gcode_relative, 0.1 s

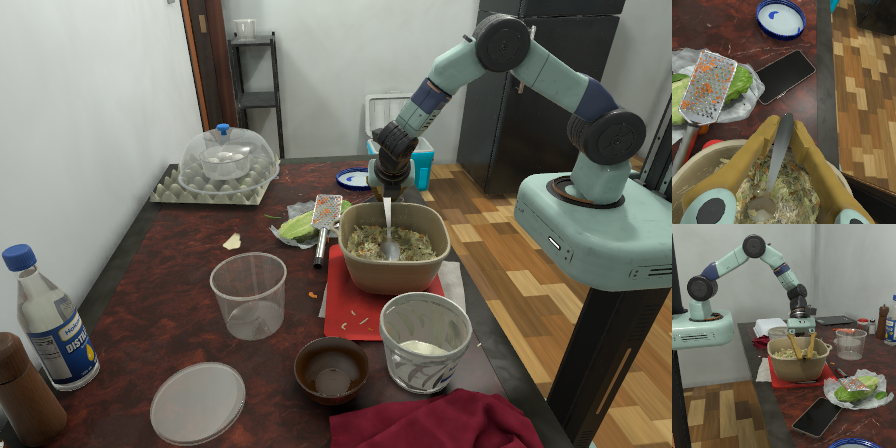R 349 -213 870, -9 -63 -77, -99 13 1, 11. Camera 534 583 1281, -8 -85 -51, -100 10 -1

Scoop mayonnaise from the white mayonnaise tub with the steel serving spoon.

G91 G1 X0.0 Y0.0 Z0.0 A0.0 B0.0 C0.0 S0.0
